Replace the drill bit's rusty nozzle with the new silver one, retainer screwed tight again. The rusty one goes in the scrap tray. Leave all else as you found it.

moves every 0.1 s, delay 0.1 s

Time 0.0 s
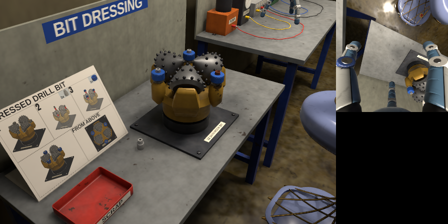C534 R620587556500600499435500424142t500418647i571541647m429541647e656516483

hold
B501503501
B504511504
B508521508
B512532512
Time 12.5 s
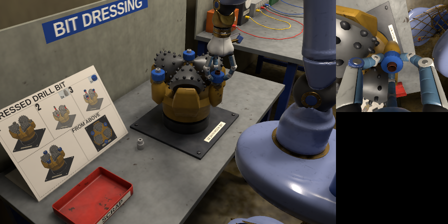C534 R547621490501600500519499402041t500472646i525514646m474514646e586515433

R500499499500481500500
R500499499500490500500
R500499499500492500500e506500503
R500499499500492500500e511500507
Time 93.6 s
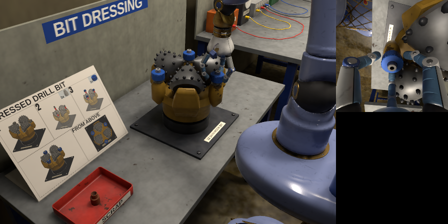C534 R547621488499600500434499575059t500463646i533519647m468519646e596516440

R499500500500446500500
R500500500500445500500e507501506
R501500500500445500500
R501500500500445500500
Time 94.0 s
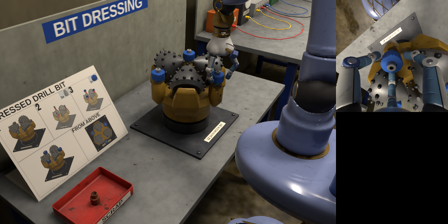C534 R547621489500600500400500505059t500463646i533519647m468519646e598516442

R500500500500445500500
R500500500500446500500
R500500500500446500500e512504512
R500500500500446500500
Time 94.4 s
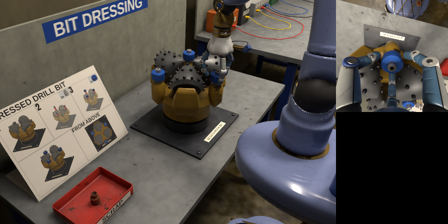C534 R547621489500600499426500432059t500463646i533519647m468519646e601517444

R500500500500445500500
R500500500500445500500
R500500500500457500500
R500500500500478500500
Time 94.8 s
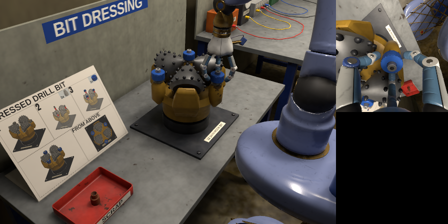C534 R547621489500600499497499400059t500463646i533519647m468519646e607519451

hold
hold
hold
Rt500504500i496498500m504498500
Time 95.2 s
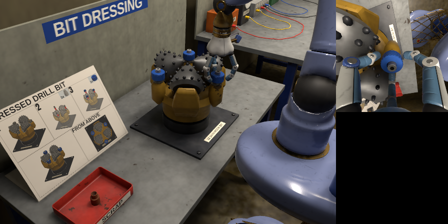C534 R547621489500600499516499401059t500463646i533519647m468519646e609520453

hold
Rt500504500i496498500m504498500
Rt500504500i496498500m504498500
Rt500504500i496497500m504498500
Rt500504500i496497500m504498500
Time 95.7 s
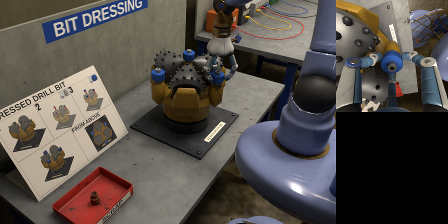C534 R547621489500600499516499401049t500468646i528516647m472516646e609520453

Rt500499500i496497500m504498500
Rt500504499i494496498m506496498
Rt500515495i481489492m518489492
Rt500525490i470483483m529483484
R500499500500502500500t500526488i468482480m532482481
R500499500500504500500m531482481
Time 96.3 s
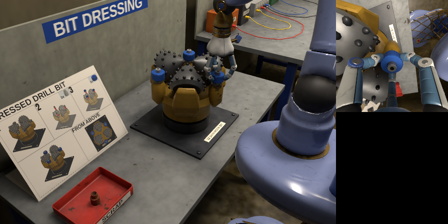C534 R547621489500600499515499401041t500471646i525514646m476514646e609520453

R500499500500513500500
R500499500500528500500
R500499500500541500500
R500499500500550500500
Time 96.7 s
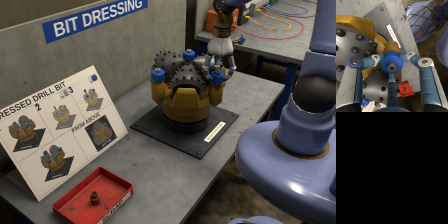C534 R547621489500600499487499401041t500471646i525514646m476514646e606519450

R500499500500555500500
R500499500500557500500
R500499500500557500500
R501499499500556500500e493498493
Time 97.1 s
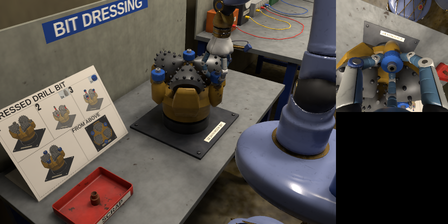C534 R547621489500600499421499439041t500472646i525514646m476514646e600517444

R501499499500556499500
R500499500500556500500
R500499500500556500500
R501499500500557500500
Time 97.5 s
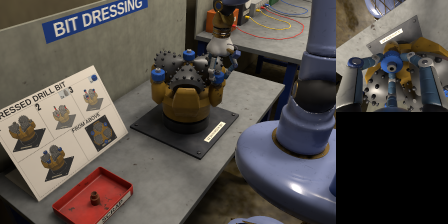C534 R547621489499600500401499516041t500472646i525514646m476515646e597516442

R501499500500557500500
R501499500500557500500
R500499500500557500500
R500499500500556500500
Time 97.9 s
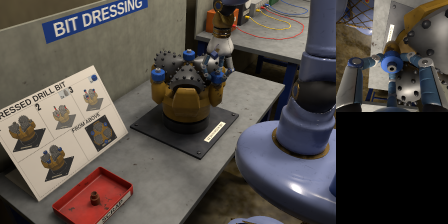C534 R547621488499600500445500583041t500472646i525514646m476515646e595516440

R500498500500556500500
R500498500500556500500
R500498500500558500500e500500499
R500498500500557500500
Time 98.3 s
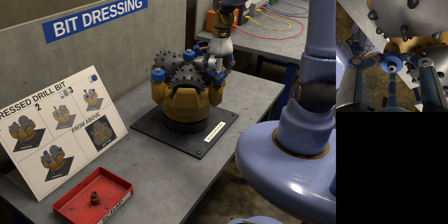C534 R546621488500600500523500597041t500472646i525514646m476515646e594516439

R500498500500552500500
R500499500500542500500m530481481
R500499500500535500500
R500498500500532500500
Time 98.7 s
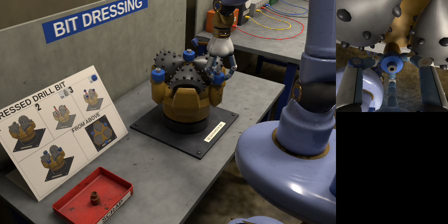C534 R546622489500600500580500561041t500472646i525514646m476515646e593516439

R500498500500532500500
R500499500501532500500i467485480m528479481
R500499501501526500500
R500498501500514500500i463488480m524476482
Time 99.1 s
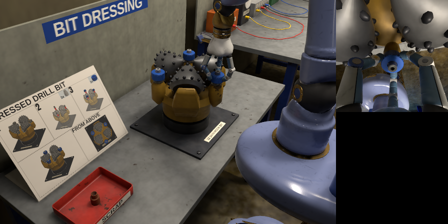C534 R546622488501600501598499520041t500472646i528510646m480518645e593516438

Ri462490480m522474482
hold
Ri461492480m521472482
Rt500513495i480493492m514487492
Rt500501500i500499500m501500500
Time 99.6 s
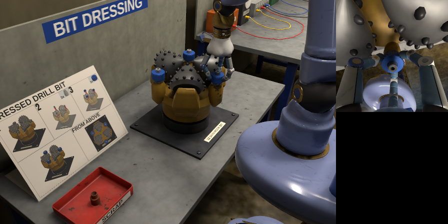C534 R546622488500600500599500515041t500472646i529510646m480518645e593515438

Rt500499500i501500500m499501500
Rt500499500i501501500
Rt500499500i501501500m499500500
Rt500498500i502502500m498500500
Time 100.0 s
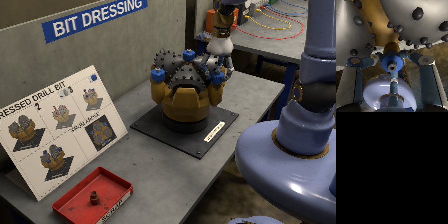C534 R546621489500600501599500513046t500469646i531510647m478521646e593515438

R500500500t500491500i506506500m489502500
Rt500487500i506509500m485502500
Rt500492500i504508500m488501500
R500500500m494500500
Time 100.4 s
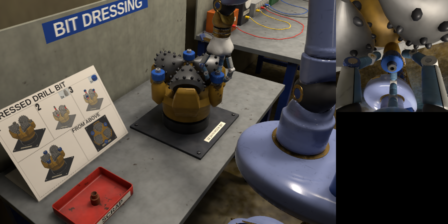C534 R546621489501600501599499513060t500461646i535515647m470521646e593515438

Rt500501500i500503500
hold
R500492500i500501500
R500478500
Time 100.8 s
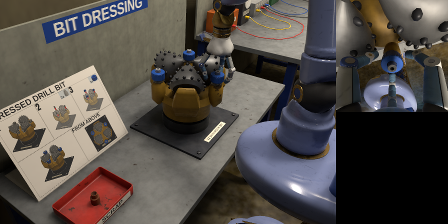C534 R546621489501600500599499513068t500458646i536521647m464521646e593515438

R500466501
R501459500
R500455500
R499453499
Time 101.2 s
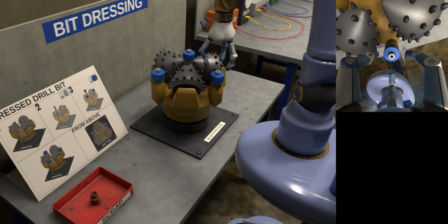C534 R546606489500600501599500513068t500458646i536521647m464521646e594514431

R499457499
R501464500
R501477500
R501490500
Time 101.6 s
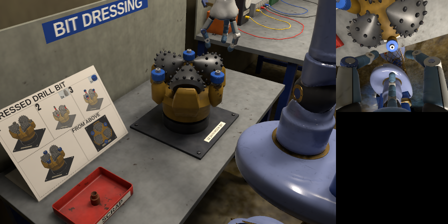C534 R546590489500600501599500513068t500458646i536521647m464521646e595513425

hold
hold
hold
hold
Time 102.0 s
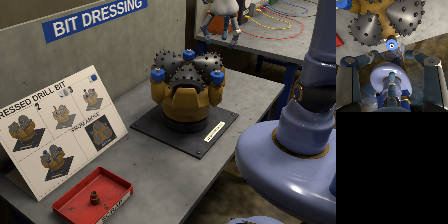C534 R546589489500600501599499513068t500458646i536521647m464521646e595513424

hold
hold
hold
hold
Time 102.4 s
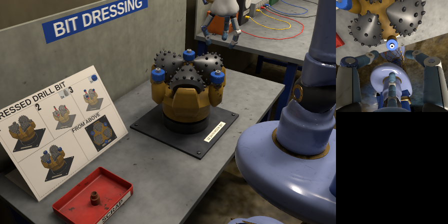C534 R546589489501600500599499513068t500458646i536521647m464521646e595513425

done
